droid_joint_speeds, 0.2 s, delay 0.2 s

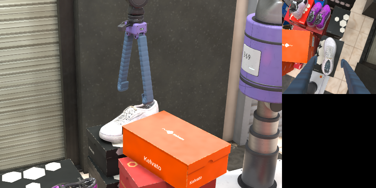R joints 6 48 113 0 19 -21, 661 -66 819, -1 0 -100, 25 -97 0, 144. Torso joints 255. Camera 1371 1567 1598, -38 -83 -40, -91 40 2

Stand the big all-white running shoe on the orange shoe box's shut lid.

[0.00, 0.22, -0.03, 0.00, -0.19, 0.00, 0.32, 0.000]
